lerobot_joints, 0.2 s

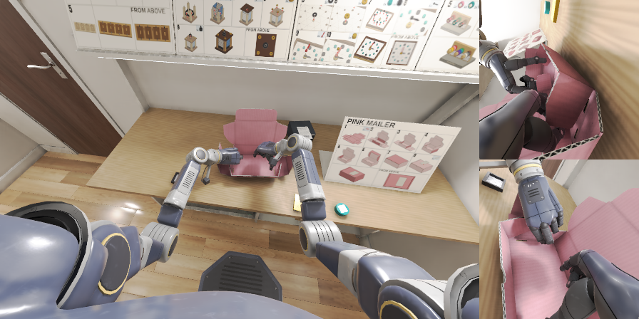R joints -6 33 -4 65 31 -70 -46, 574 -35 835, 1 6 -100, 60 80 5, 63, tips 17 -10 123, 14 94 126, 6 43 74, -10 40 66, -21 39 59. L joints 23 21 -29 71 59 -53 -118, 590 101 815, 69 -6 -72, 1 100 -6, 0, tips 13 -44 121, 23 -56 126, 6 -54 124, -10 -43 56, -22 -42 51. Torso joints 619. Base. Camera 104 10 1471, 59 8 -81, 14 -99 0
{"right_j1.pos": -5.9, "right_j2.pos": 32.7, "right_j3.pos": -4.1, "right_j4.pos": 65.0, "right_j5.pos": 31.4, "right_j6.pos": -69.8, "right_j7.pos": -46.4, "right_grip.pos": 66, "right_thumb_x.pos": 16.6, "right_thumb_y.pos": -9.5, "right_thumb_z.pos": 122.8, "right_index_x.pos": 13.9, "right_index_y.pos": 94.1, "right_index_z.pos": 126.4, "right_middle_x.pos": 6.3, "right_middle_y.pos": 43.2, "right_middle_z.pos": 73.8, "right_ring_x.pos": -9.7, "right_ring_y.pos": 40.1, "right_ring_z.pos": 66.2, "right_little_x.pos": -21.5, "right_little_y.pos": 39.2, "right_little_z.pos": 59.4, "left_j1.pos": 22.6, "left_j2.pos": 20.6, "left_j3.pos": -28.9, "left_j4.pos": 70.9, "left_j5.pos": 58.5, "left_j6.pos": -52.9, "left_j7.pos": -118.1, "left_grip.pos": 0, "left_thumb_x.pos": 12.9, "left_thumb_y.pos": -44.2, "left_thumb_z.pos": 121.4, "left_index_x.pos": 22.5, "left_index_y.pos": -56.3, "left_index_z.pos": 126.0, "left_middle_x.pos": 5.5, "left_middle_y.pos": -54.2, "left_middle_z.pos": 123.7, "left_ring_x.pos": -10.4, "left_ring_y.pos": -42.6, "left_ring_z.pos": 55.8, "left_little_x.pos": -21.9, "left_little_y.pos": -42.0, "left_little_z.pos": 51.1, "t1.pos": 619.1, "forward.pos": 0.0, "left.pos": 0.0, "turn_left.pos": 0.0}

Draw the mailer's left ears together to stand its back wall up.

{"right_j1.pos": -7.1, "right_j2.pos": 28.0, "right_j3.pos": -1.2, "right_j4.pos": 76.4, "right_j5.pos": 30.4, "right_j6.pos": -68.8, "right_j7.pos": -33.1, "right_grip.pos": 71, "right_thumb_x.pos": 16.0, "right_thumb_y.pos": -10.7, "right_thumb_z.pos": 123.5, "right_index_x.pos": 14.9, "right_index_y.pos": 105.1, "right_index_z.pos": 123.4, "right_middle_x.pos": 6.3, "right_middle_y.pos": 43.9, "right_middle_z.pos": 73.2, "right_ring_x.pos": -9.8, "right_ring_y.pos": 40.1, "right_ring_z.pos": 65.7, "right_little_x.pos": -21.1, "right_little_y.pos": 39.0, "right_little_z.pos": 58.9, "left_j1.pos": 22.2, "left_j2.pos": 21.4, "left_j3.pos": -28.9, "left_j4.pos": 68.7, "left_j5.pos": 58.9, "left_j6.pos": -52.8, "left_j7.pos": -118.3, "left_grip.pos": 0, "left_thumb_x.pos": 20.7, "left_thumb_y.pos": -78.6, "left_thumb_z.pos": 100.2, "left_index_x.pos": 19.0, "left_index_y.pos": -33.1, "left_index_z.pos": 114.2, "left_middle_x.pos": 4.8, "left_middle_y.pos": -34.2, "left_middle_z.pos": 112.8, "left_ring_x.pos": -10.7, "left_ring_y.pos": -42.9, "left_ring_z.pos": 55.4, "left_little_x.pos": -21.3, "left_little_y.pos": -41.3, "left_little_z.pos": 51.2, "t1.pos": 618.8, "forward.pos": 0.0, "left.pos": 0.1, "turn_left.pos": 0.0}
